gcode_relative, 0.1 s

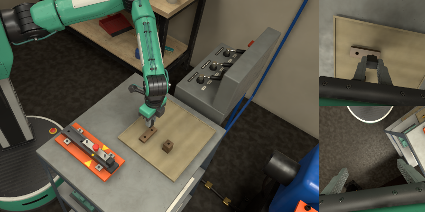R 424 -55 263, 0 0 -100, 0 100 0, 110. L 502 562 81, 0 0 -100, -42 91 0, 23. Camera 1058 205 990, -52 36 -77, 45 88 11

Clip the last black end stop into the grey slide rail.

T2 G91 G1 X-6.7 Y-19.5 Z2.3 A0.3 B-0.1 C0.0 S0.0
